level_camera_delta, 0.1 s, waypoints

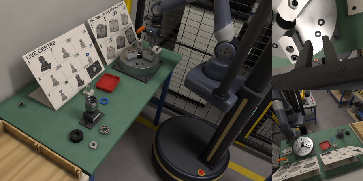R 181 710 1226, 0 100 -1, 48 1 87, 22. Base. Camera 863, 7 67 74, 99 -11 0

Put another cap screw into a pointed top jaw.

R499535576501499501500 B500500500
